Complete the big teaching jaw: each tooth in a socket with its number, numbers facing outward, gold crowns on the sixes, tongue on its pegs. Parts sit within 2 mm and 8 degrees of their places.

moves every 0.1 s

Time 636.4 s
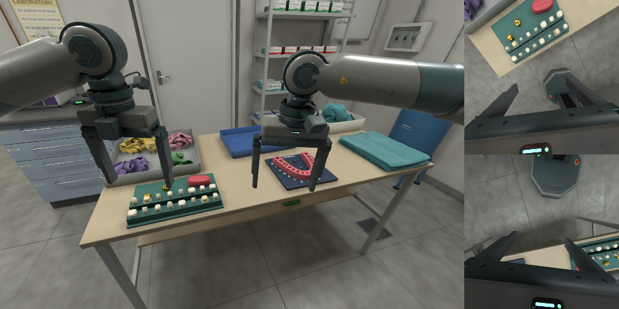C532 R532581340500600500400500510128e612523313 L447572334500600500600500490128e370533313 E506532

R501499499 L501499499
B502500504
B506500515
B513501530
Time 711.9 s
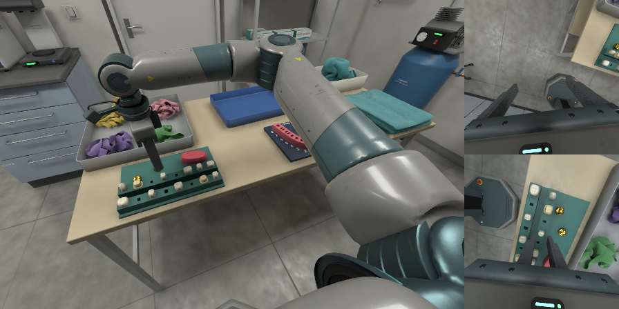C544 R441606347501600500453501588029e524537363 L362568267500600499569500573128e341535193 E472544

R436504475500509501500
R442504478501509501500
R456507483501507501500
R470510487501505501500
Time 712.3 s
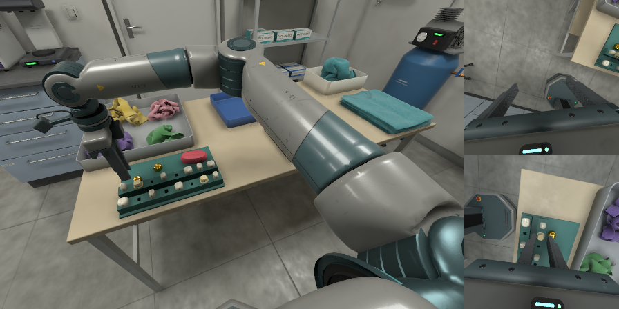C544 R421607339501600500462501592029e504537355 L362568267500600500569500573128e341535193 E472544

R484512493
R493510496
R498508498
R501506499
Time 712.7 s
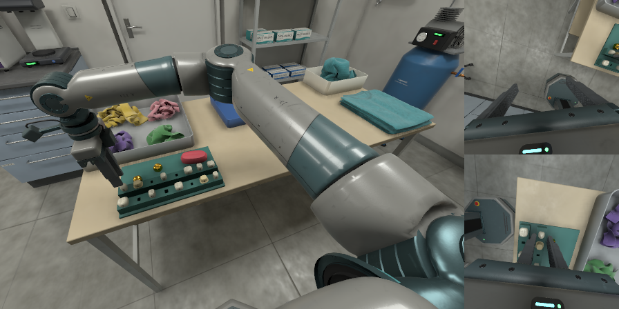C544 R417611337501600500464500593029e500540353 L363567267500600500569500573128e341535193 E472544

R501504499
R501503500
hold
hold
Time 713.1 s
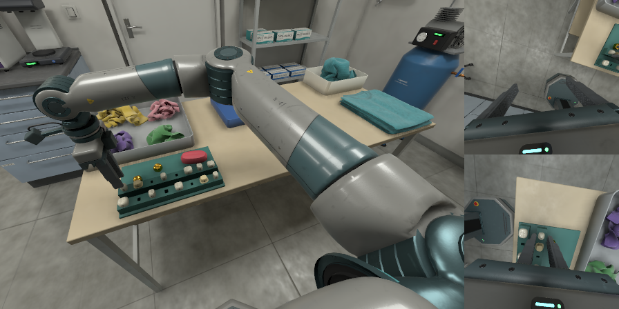C544 R416613337500600500464500593029e500540353 L363568267500600500569500573128e341535193 E472544

hold
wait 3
R503499500
hold
hold
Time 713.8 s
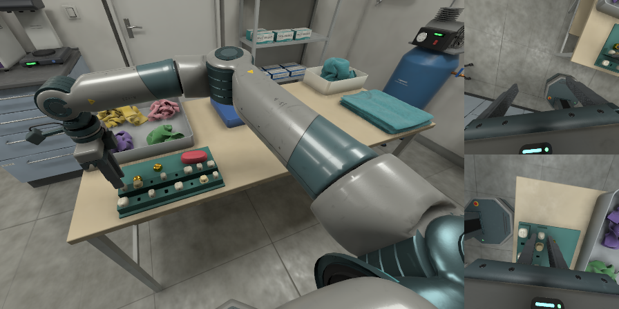C544 R417613337500600500464500593029e500541354 L363568267500600500569500573128e341535193 E472544

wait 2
R501503499
R500507498500501500500
R500515498
R501520499
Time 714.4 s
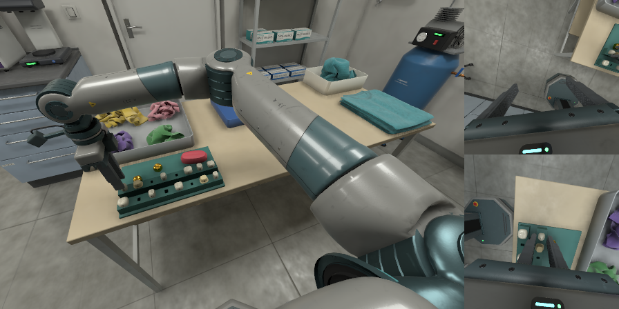C544 R416615337500600500465500594029e500542354 L362568267500600500569500573128e341535193 E472544

R502519499
R501513499
R501506499
hold
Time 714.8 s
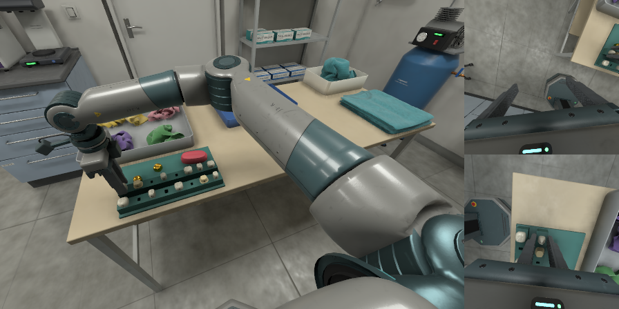C544 R416621337500600500465500594029e500545354 L363568267500600500569500573128e341535193 E472544

hold
R501499500500500500471
hold
hold
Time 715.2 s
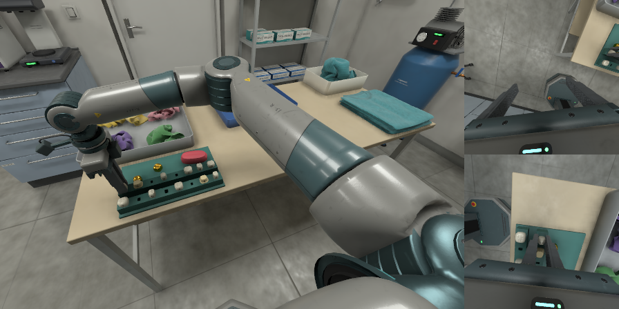C544 R416621337501600500465500594018e499545354 L363568267500600500569500573128e341535193 E472544

hold
R502499499
hold
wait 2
R501492500
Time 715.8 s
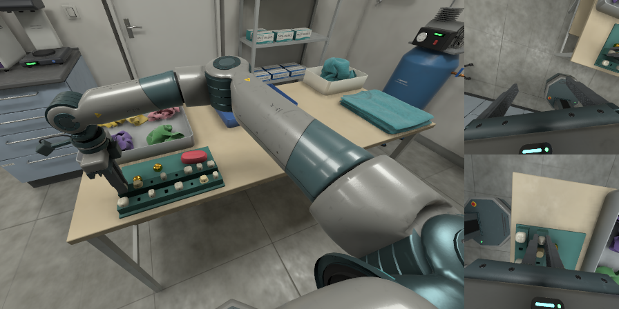C544 R416621337501600500465500594018e500545354 L363568267500600500569500573128e341535193 E472544

R501483500
R502468499500501501500
R504457500500503501500
R512454504500505500500
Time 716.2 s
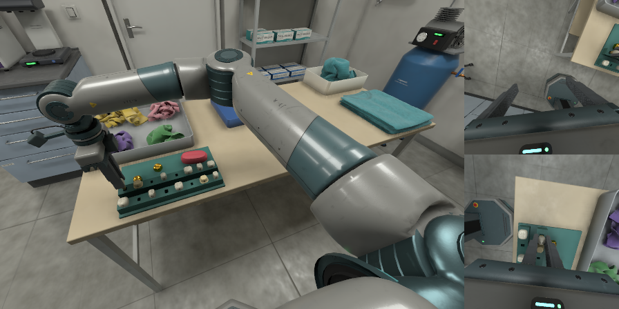C544 R417613337500600500466500594018e501540354 L363568267500600500569500573128e341535193 E472544

R524458509500507500500
R540467515500508500500
R554476519500510500500
R562486523499510500500
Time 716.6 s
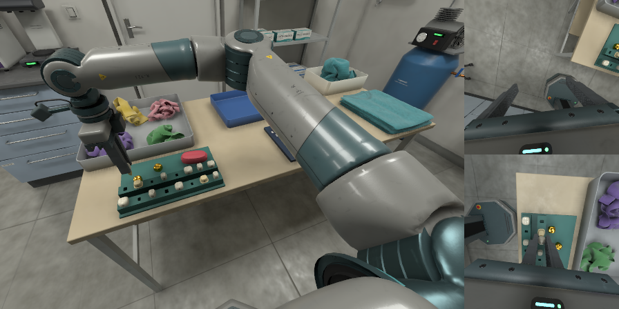C544 R427601341499600501474499597018e512533358 L363568267500600500569500573128e341535193 E472544

R565494524499511499500e560495519
R567499525499511499500e564498517
R569500525500511499500e566499514
R570500525500511499500e568501511
